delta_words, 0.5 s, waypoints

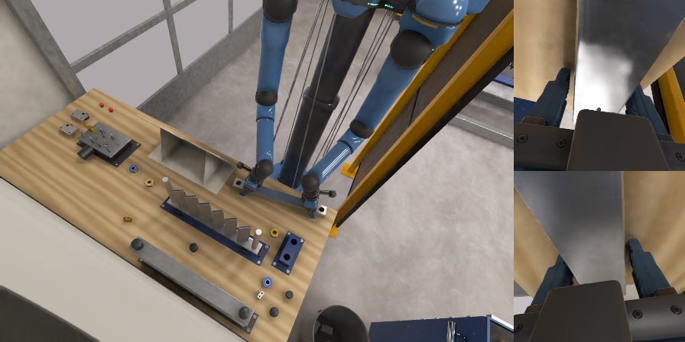R 37 1065 587, -32 94 10, -30 0 -95, 66. L 365 1065 483, 32 94 -11, 30 1 95, 66. Base. Camera 1884, 7 84 54, 100 -9 0

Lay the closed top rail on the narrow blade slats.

R up 1 open 5 L right 0 close 30 B500500500
